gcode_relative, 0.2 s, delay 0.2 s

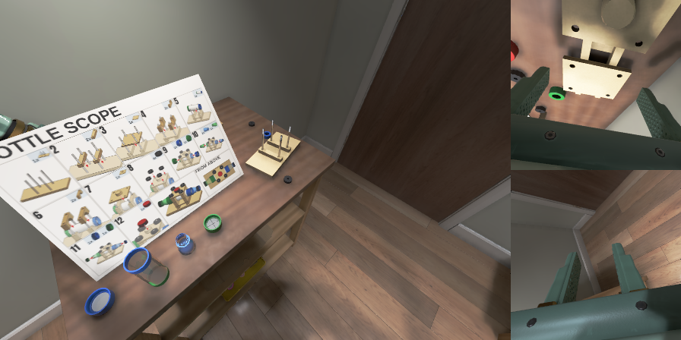R 417 -562 944, 74 -21 -64, -66 -41 -63, 38. L 604 552 815, 34 -33 -88, 71 71 1, 104. Base. Head 3 48. Camera 214 4 1221, 67 3 -74, 5 -100 0

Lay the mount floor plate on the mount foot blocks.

T2 G91 G1 X3.8 Y-3.8 Z-10.6
